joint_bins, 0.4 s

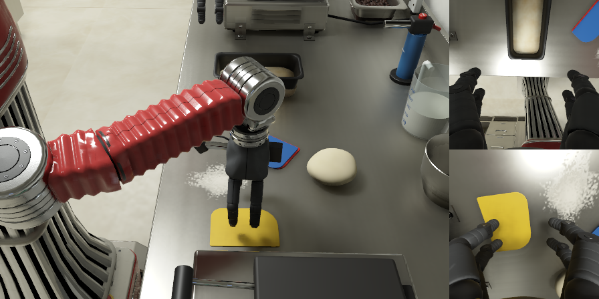R joints 78 35 -70 73 -105 96 129, 618 -265 38, 0 0 -100, 9 100 0, 75, tips 18 -46 147, 18 45 147, -18 46 147, -18 -45 146. L joints 95 29 -69 87 -89 112 -32, 542 146 221, 0 0 -100, 0 -100 0, 126, tips 18 74 147, 18 -74 147, -18 -74 147, -18 74 147. Torso joints 447. Camera 592 -804 637, -2 75 -67, 100 2 0

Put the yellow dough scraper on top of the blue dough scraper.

126 139 128 133 128 125 105 193 128 123 128 128 132 128 128 132 128 128 124 128 128 128 128 128 128 128 128 255 128 128 128 128 128 128 128 128 128 128 128 128 128
